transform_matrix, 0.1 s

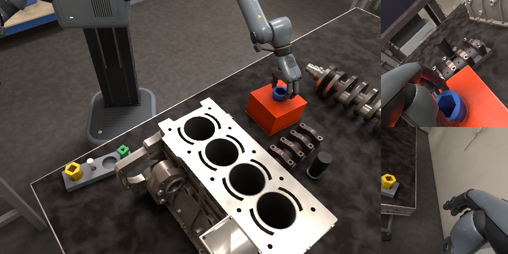R 543 -251 947, 0 0 -100, 100 0 0, 96, tips 17 -13 122, 29 106 123, 6 107 125, -18 107 121. L 477 704 840, 0 0 -100, -90 -43 0, 50, tips 18 -13 124, 27 -79 125, 6 -79 125, -14 -43 57. Camera 1214 274 1568, -63 8 -77, 10 100 3
right matrix: -0.001 1.000 -0.001 0.543 1.000 0.001 0.000 -0.251 0.000 -0.001 -1.000 0.947; gripper: 0.096; thumb: 0.017 -0.013 0.122; index: 0.029 0.106 0.123; middle: 0.006 0.107 0.125; ring: -0.018 0.107 0.121
left matrix: 0.427 -0.904 0.000 0.477 -0.904 -0.427 0.001 0.704 -0.001 0.000 -1.000 0.840; gripper: 0.050; thumb: 0.018 -0.013 0.124; index: 0.027 -0.079 0.125; middle: 0.006 -0.079 0.125; ring: -0.014 -0.043 0.057

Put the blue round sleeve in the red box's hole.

right matrix: -0.001 1.000 -0.001 0.542 1.000 0.001 0.000 -0.251 0.000 -0.001 -1.000 0.947
left matrix: 0.427 -0.904 0.001 0.477 -0.904 -0.427 0.002 0.703 -0.001 -0.002 -1.000 0.827; gripper: 0.035; thumb: 0.020 -0.040 0.119; index: 0.026 -0.064 0.123; middle: 0.006 -0.066 0.122
